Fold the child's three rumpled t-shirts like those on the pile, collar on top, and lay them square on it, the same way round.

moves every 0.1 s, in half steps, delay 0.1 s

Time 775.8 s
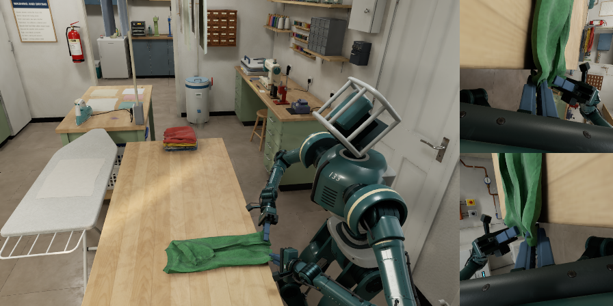C527 R543728495486545412482587547005e577695614 L546727474454543578501413549004e617689374

R498498500501502496500 L500498498501498496500
R498494500501504494500 L500494498501496492500
R500488500499506490500 L504490501502494488500
R502480500500508486500 L506484501504492484500
R502472498499510478500 L506476501509490479500
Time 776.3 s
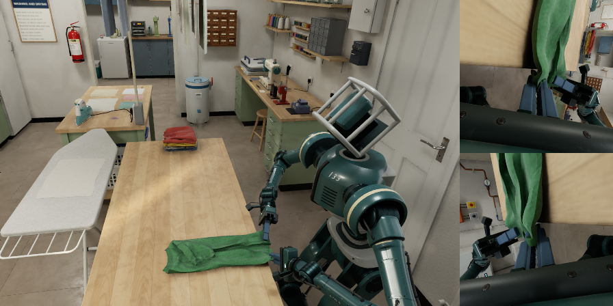C527 R543727495486545412487587547005e577695614 L546726474454545577496413548004e617690374

R500470498497512473500 L502472500511486475500
R498470500496514471500 L498472500513486475500e498498500
R496472499496516471500e496500499 L496474501513484475500
R492474497496516471500 L492474501513484474500
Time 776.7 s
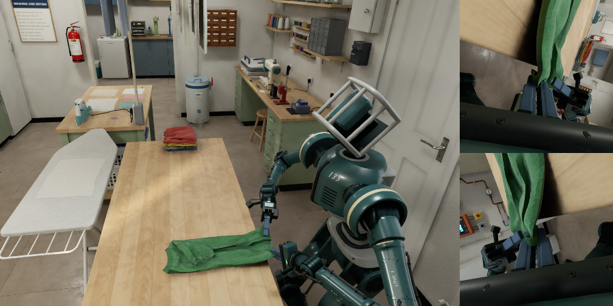C527 R543721495487547413507588546005e577696614 L547721474455546576477411540004e618690374

R490474497496516471500 L490474499513484474500
R490474499496516471500 L488474496513484474500
R490474499496516471500 L488474498515484474500
R486474498496514471500 L486474498513486475500
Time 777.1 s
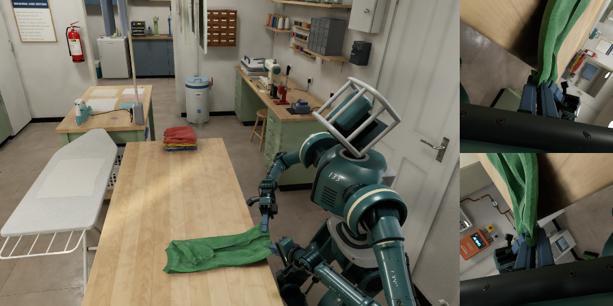C527 R541715494486547413531585542005e576696612 L545716474455547576456414527004e617691375

R484472498496514471500 L484472498513486475500
R484472498496516471500 L484472498513484475500
R484472496496516471500 L482470496515484474500
R476470495496514471500 L477466493515486474500
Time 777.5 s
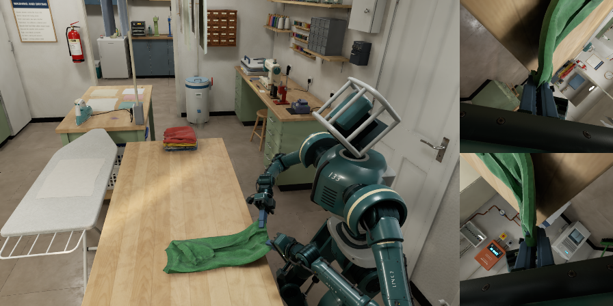C527 R538709494487548413553577535005e573698610 L542710474455547576439422513004e615692376

R467468494496512471500 L471466492513488474500
R461468493496512471500 L462468495513488474500
R458466495496512469500 L458468495513488474500
R454462496496512469500 L452466494513488474500
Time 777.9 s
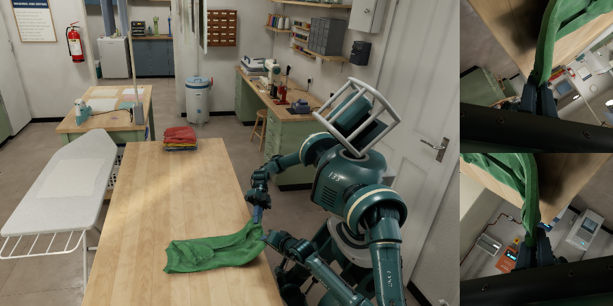C527 R532702492489548413571565527005e568699606 L536703472457548577424435498004e609693377

R450462496496512471500 L451464492513486474500
R450468494496512471500 L451468492515486474500
R452472494494514469500 L453472492515486474500
R452478494496514471500 L453478492513488474500
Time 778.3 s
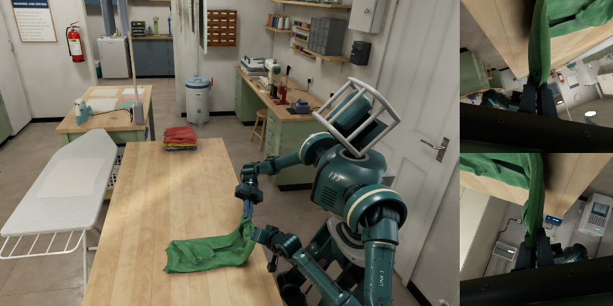C527 R521694491492548412586548518005e559698600 L526695471459547578414452484004e599694380

R452482496498514471500 L452480494512486473500
R450482494498514469500 L450484494512486473500
R448484493498514469500 L448486493513486474500
R447486491498514471500 L447488491513486474500
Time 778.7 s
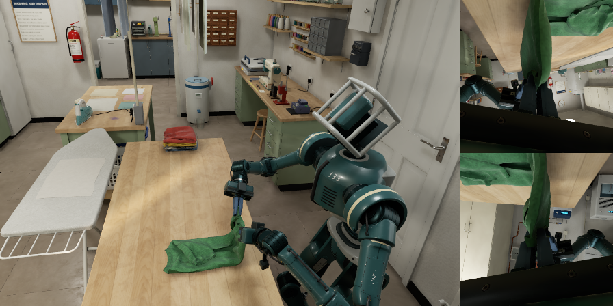C527 R511690489494547412596527508005e553697595 L515691469461547579408472472004e590695383

R447488491498514471500 L446490493512484473500
R449490491498514471500 L446492493512484473500
R450494494498516471500 L449494491512486473500
R450498494498516471500 L449496491512484473500
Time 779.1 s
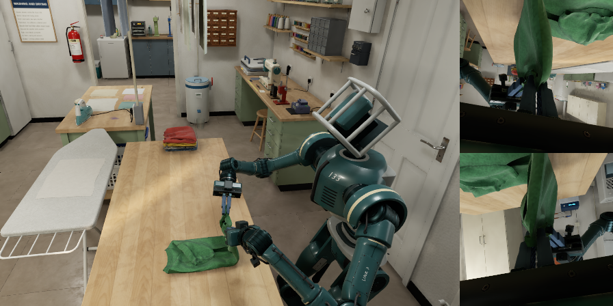C527 R500687487496547412600506498005e546695588 L504689467462547580408493461004e582694388

R448502493498518471500 L449502491512482473500
R448508493498518471500 L449508491511482475500
R448514495499518474500 L451514492509482475500e476490515
R450520498499518474500 L454518494509482475500
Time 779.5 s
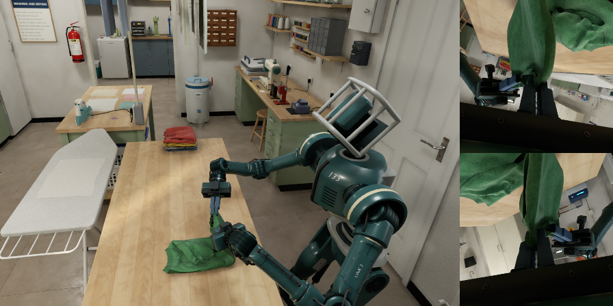C527 R489688485495547412598485486005e542693582 L493689465462547579414514451004e575693392

R452524496499520474500 L455522492509480475500
R454526494499520474500 L455522492509480475500
R454524494500518472500 L455522492509480475500
R456526496500518472500 L456526494509482475500
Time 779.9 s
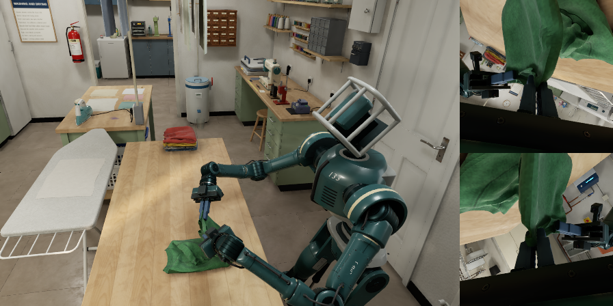C527 R478692484492548412590466474005e539691576 L483693464460549578426533441004e570692396

R458528495499518474500 L456526494509482475500
R459528493499520476500 L458526495509480475500
R461526493501520476500 L460522497509480479500
R467522494501518480500 L464516497506482485500e482532564
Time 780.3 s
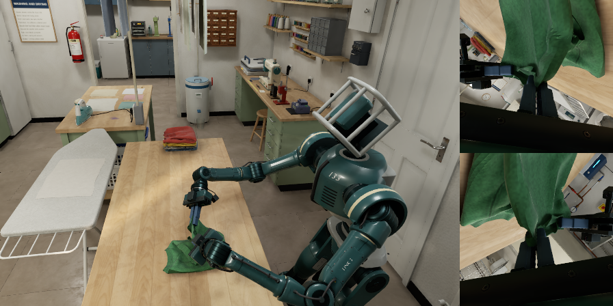C527 R469699483491549413577449463005e536690570 L474699463460551576442551436004e565691401

R472520494500516482500 L469520494506484485500e483556601
R476520497500514484500 L475528493506484483500e485546601
R476522495500514484500 L475530493504484482500e485524583
R472522494500514486500e494498471 L475528493504484484500e483508570
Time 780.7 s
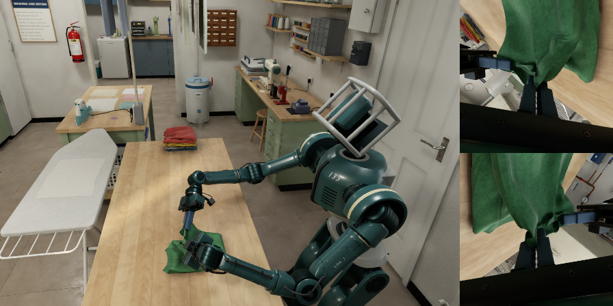C527 R462703482488551415564439454005e534688565 L467703462457551574457560433004e561698417

R468524498500516484500e504516440 L472530494506484483500e482498562
R466530500501520480500e510524408 L469532494507480481500e478488558
R466544498501522476500e508510410 L465536491507478479500e477480555
R472540496501520478500e498490435 L471534492507482481500e478478546
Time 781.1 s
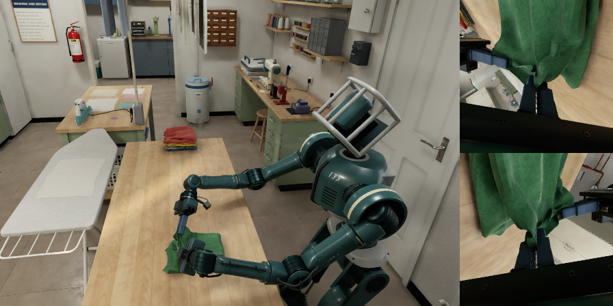C527 R456708481485552416550431448005e535690553 L461709460455554571473568432004e557698431

R478530497500516482500 L478528497504486484500e482480532
R484520498502510488500e493482479 L484520498502488488500
R488510500501506494500 L488512496501492494500e491488511
R494504499 L494506497
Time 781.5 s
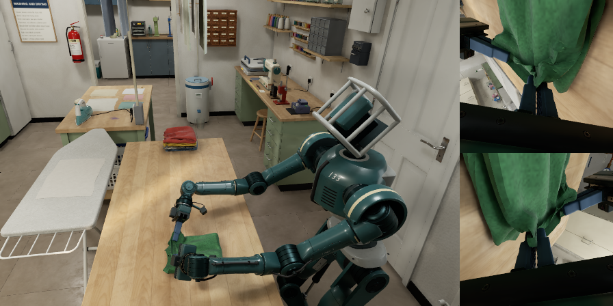C527 R451716480483555418534426443005e534688543 L456716460454556569489573433004e553694438

L498500500500498498500
hold
hold
hold
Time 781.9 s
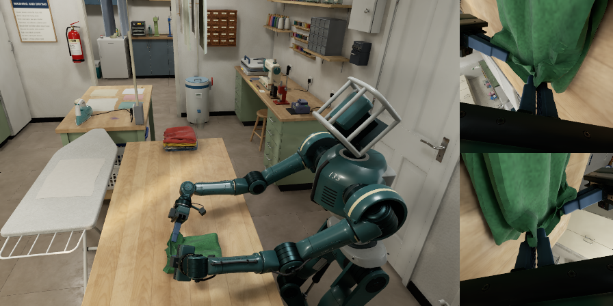C527 R450716480482555418533425442005e534686542 L455716459454557568491574433004e553693439

hold
hold
R498500502
L498500498
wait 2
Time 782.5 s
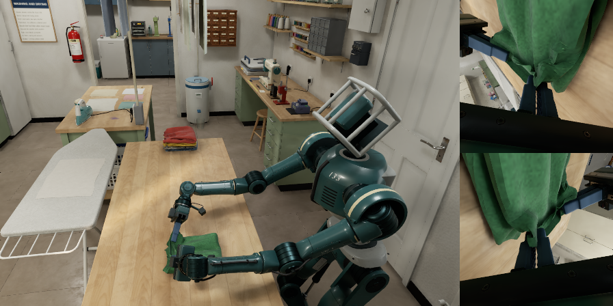C527 R450716480482555418533425442005e533686542 L455716459454557568491574433004e553693439

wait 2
R498502500500502500500 L498502500
R496504499 L496504499500498502500
R492506499502504502500 L490506501498496504500
R488508498501504504500 L486510502497496506500
R490508499501504504500 L488508500
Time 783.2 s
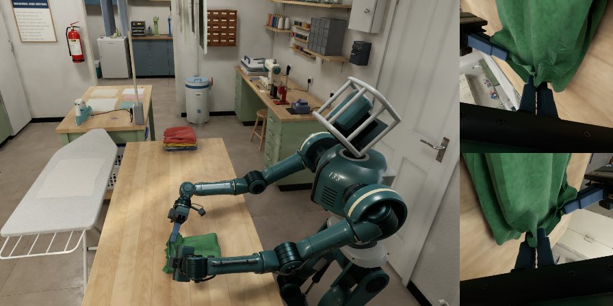C527 R449717480481555419533426442005e533686542 L454717459452556567491573432004e553693439

R492506499 L492504499500498502500
hold
L498500500
L500500500500498500500
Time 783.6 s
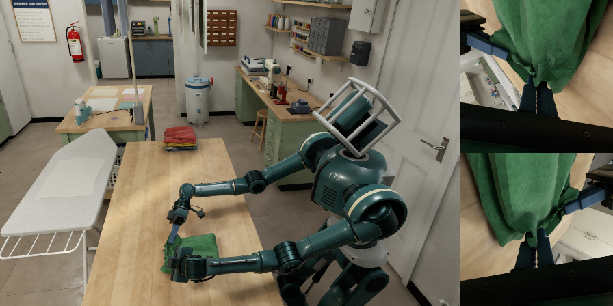C527 R447718480478555420533427441005e533685542 L452718459450556566490573432004e552692439

L500500500
hold
hold
R500500500500500500515 L500500500500500500516
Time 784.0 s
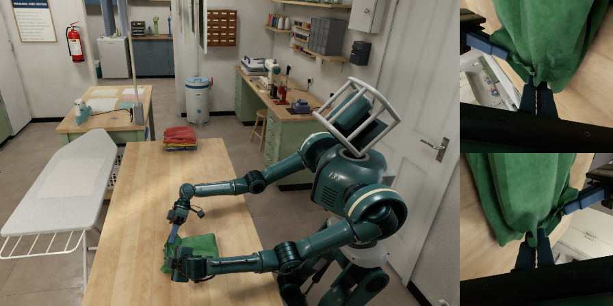C527 R447718480478555420533427441005e533685542 L452718459450556566491572432004e552692439

hold
hold
hold
hold
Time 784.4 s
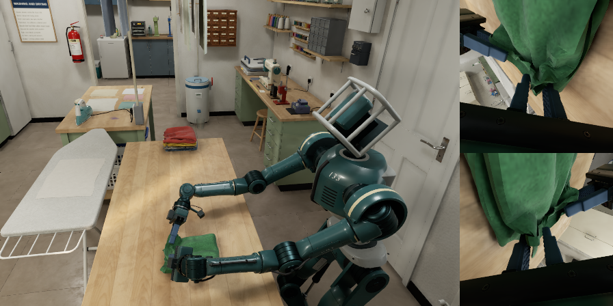C527 R447718480478555419533427441020e533685542 L452718459450556566491572432020e552692439

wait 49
R499498504 L501500496500502500500
R499496510 L503498490
R497496520502498502500 L505496480498504502500
R496494530501494504500 L505494474498506504500
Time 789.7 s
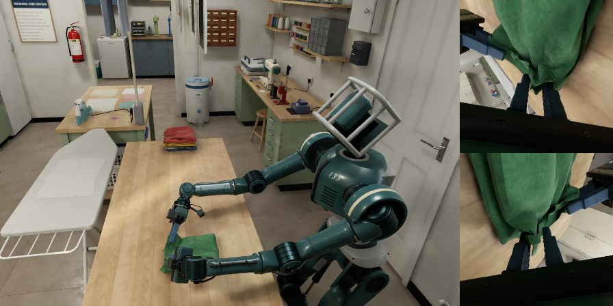C527 R447718481478555420534427441020e533685542 L453718458450556567490572432020e552692439

R495490540501492506500 L509488465497508506500
R496486546501490508500 L514486457495510505500
R498484548503488510500 L516486454493512507500
R500484548505488511500 L516486456493514509500
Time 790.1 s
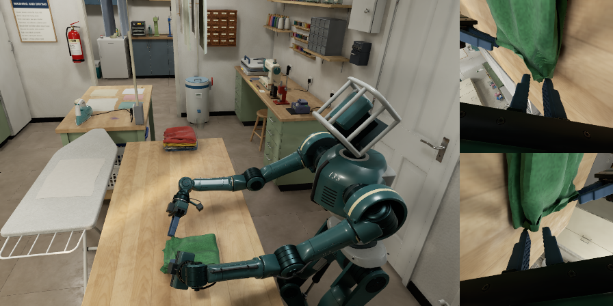C527 R446715490481555419541430442020e532684546 L455715450453556568483570430020e552691434

R506482547506486513500 L520482458491514511500
R511480542506484515500 L523478463488514513500
R512478532508484517500 L523480475486516512500
R513476522512484520500 L520480484484518514500
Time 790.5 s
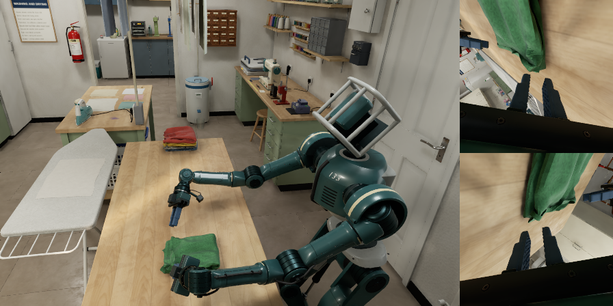C527 R447711499483557419554437444020e532685552 L459711442455558568469562428020e553692430

R518478516512484520500 L519480492482518516500
R521480513512482520500 L523480495482516516500
R523480513512482520500 L525478495482516516500
R523478513512484520500 L525480495484516514500
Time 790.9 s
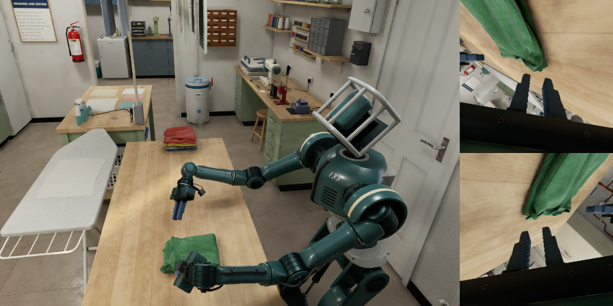C527 R451706502484561422570451447020e533688555 L464707440456562566454547425020e555694428

R525478511512484520500 L525478497484516514500
R525480509512484520500 L527478497482516516500
R521484507510486517500 L524480499484514512500
R518486502508488513500 L520484501489512511500
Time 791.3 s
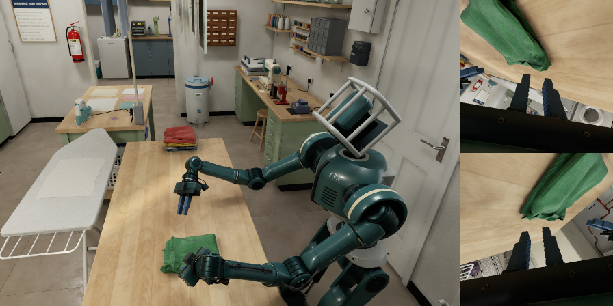C527 R456702505483565426582467452020e536691559 L470703439457566562441532426020e557697427

R512490502505492509500 L514490502493508507500
R508492501 L510494501496504503500
R504496501500498502500 L506496501
L502498500500502500500
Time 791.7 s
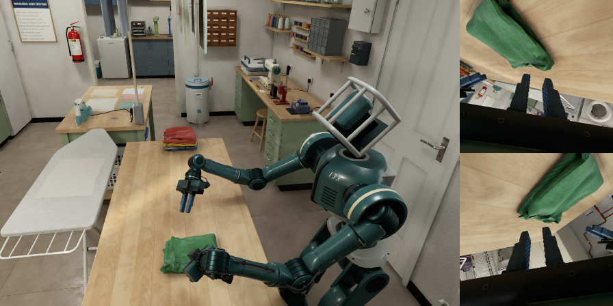C527 R459700505483566427586473456020e536693561 L473700439457567561436525427020e559699427

hold
hold
R502500502502498502540 L500500502500500500540
R505500505501496504540 L501500506498500500540
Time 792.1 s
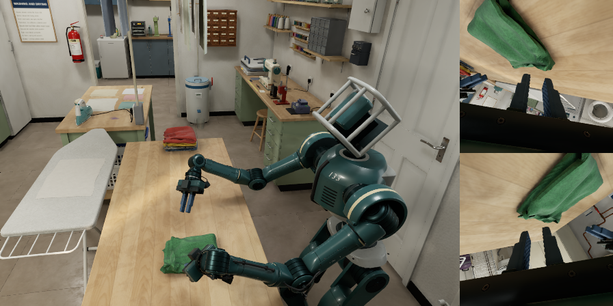C527 R459700505483566427586474456020e537693561 L473700439458567561436525428020e559699427

R511500507503492508540 L502502514496500499540
R515498510504486515540 L503502521492500499540
R521496513505480521540 L503502527490502499540
R524496515505478523540 L504502529488502498534
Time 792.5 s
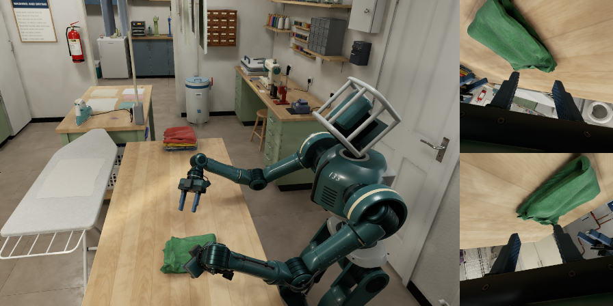C527 R462699507483567427591482463056e538694562 L473700443458569558436523427056e559699428

R526496515507476525540 L504502529488502500500
R526496515507476525500 L505502527488502500500
R526498515507476525500 L502502529490502499500
R526496515505476525500 L500504528488502498500
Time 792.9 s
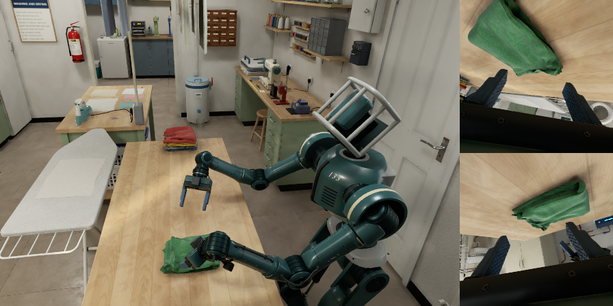C527 R467698510483567428598501479092e541697567 L474701449459575553435517426085e559700431

R526496515507476525500 L500504528488502498500
R526496515507474525500 L503502527488502498500
R526498515507474525500 L503502525488502500500
R526498513507476525500 L501504522488502500500
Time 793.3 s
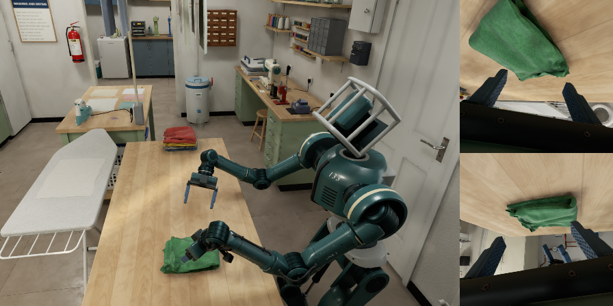C527 R473698514484567428598521497100e544700572 L474702455461579547434511426085e558699434

R526498513505476525500 L501506522488502498500
R526500513505476525500 L501506520488502498500
R525500513507476525500 L501506520488502498500
R525498513507476525500 L500504518490502499500
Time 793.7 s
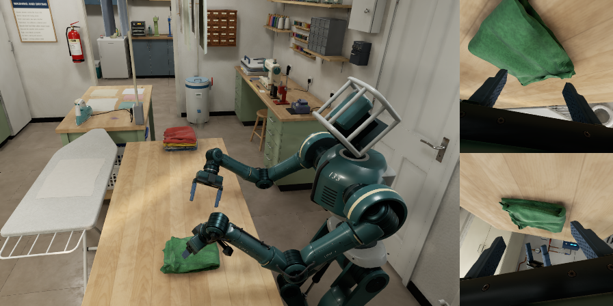C527 R479698517484567427591539515100e547702577 L474703459462584540433505426085e557699436

R525500513507476525500 L500504516490502499500e496496501
R525502513505476525500 L500506516490502499500
R525502511505476525500 L498506516492502497500
R526500513505474525500 L498504518494502497500
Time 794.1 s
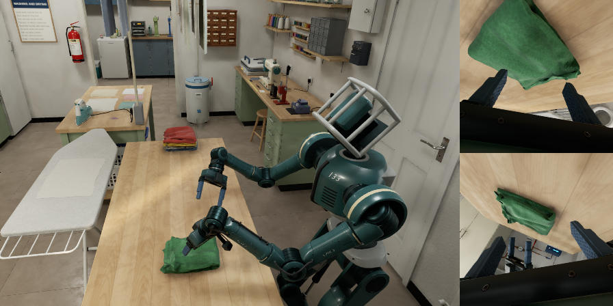C527 R485698520484567427578554532100e551704581 L474704463464587534432500427085e556698437

R525500513505474525500 L498504518496502498500
R523502513505474525500 L498506518496502498500
R521502511503476525500 L498508518497504496500
R521502513503476525500 L500510516
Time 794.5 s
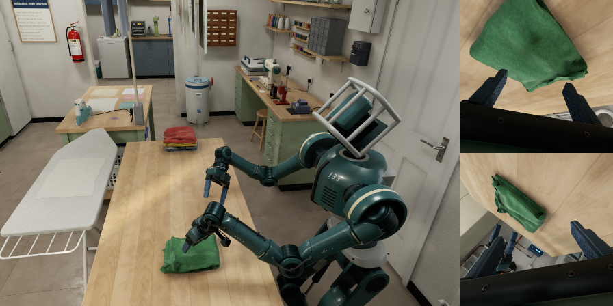C527 R490698523485566427558566547100e555705586 L473705467466589532430499428085e555696439

R523502513505474525500 L500512516496502498500
R523504511505474525500 L500512516496502498500
R521504511505476525500 L498514514497504496500
R521506511503476525500 L498516512497504496500
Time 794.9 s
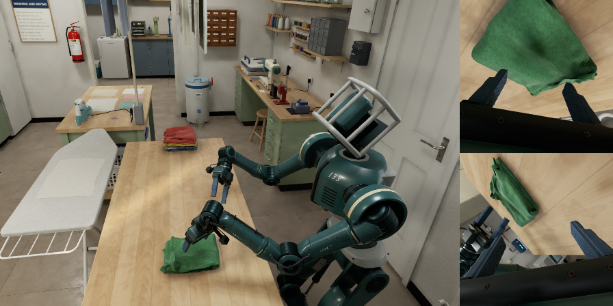C527 R495699525486565426535573558100e559706590 L473708470469590530429500430085e554695441

R523506511503474525500 L499518510496502498500
R525508511505474525500 L501518510496502498500
R527508510505476525500 L501520510496504498500
R529510510505476525500 L499520510496504498500
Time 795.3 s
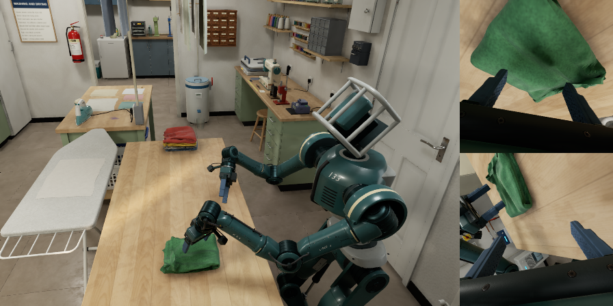C527 R500700528488565425509576564100e563706593 L473712472472592529427500431085e554695443

R531510512505474525500 L499522508497502496500
R535510513503474525500 L499522504497502496500
R537512513503476525500 L500522502496504498500
R541514511503476523500 L500524502496504498500
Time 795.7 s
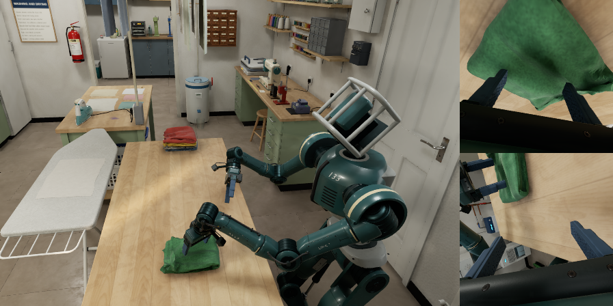C527 R507703531489565424483574565100e569708597 L473716474476593527426500433085e553694444

R541514511502480518500 L502524502
R541516509497486510500 L502522500
R533512508496492503500 L500520500
R521510507498496502500 L498516500
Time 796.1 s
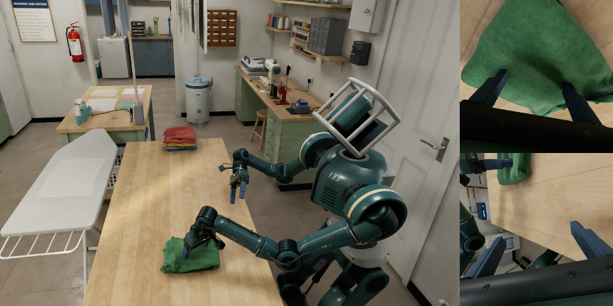C527 R515706533492563423467571562100e578709601 L473721474477594526425500434085e554695444

L500510500
L500504500
R500500500
hold
hold
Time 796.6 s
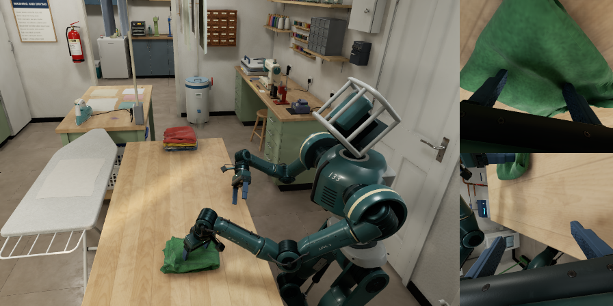C527 R517707534492563422466571561100e581710601 L473723474477594526425500434085e554696444

L500502500
L500504500
L500506502
hold
hold
